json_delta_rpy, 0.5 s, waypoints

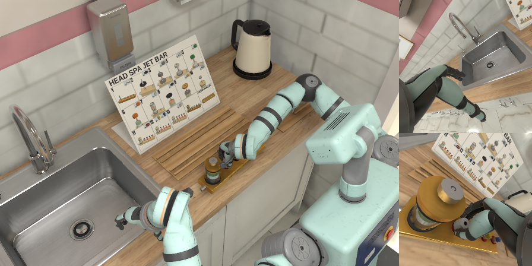R 480 49 55, 0 0 -100, 94 -34 0, 26, tips 12 20 105, 21 59 105, 5 58 105. L 356 480 271, 0 0 -100, -91 -42 -1, 81, tips 13 10 103, 18 -89 104, 3 -90 105. Base. Camera -89 690 1118, 50 -46 -73, -68 -73 -1

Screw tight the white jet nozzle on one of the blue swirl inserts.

{"right": {"position": {"x": 0.0, "y": -1.5, "z": -0.3}, "rotation": {"roll": 0.5, "pitch": 0.0, "yaw": 54.9}, "grip": 0.41, "thumb": {"thumb_x": 1.5, "thumb_y": -4.3, "thumb_z": -0.5}, "index": {"index_x": 0.0, "index_y": 2.6, "index_z": 0.0}, "middle": {"middle_x": 0.0, "middle_y": 3.4, "middle_z": 1.0}}, "left": {"position": {"x": 0.0, "y": -1.5, "z": 0.7}, "rotation": {"roll": 0.1, "pitch": 0.0, "yaw": 0.0}}, "base": {"forward": 0.1, "left": 0.1, "turn_left": 0.0}}
